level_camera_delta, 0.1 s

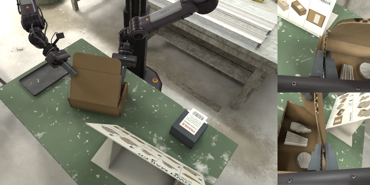R -266 695 615, 73 48 -49, -16 -58 -80, 6. L -61 729 600, -13 57 -81, -99 -8 10, 2. Base. Camera 1690, 2 80 59, 100 -3 0

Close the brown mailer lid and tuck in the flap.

R500503501500501499494 L500500501501501500498 B500500500
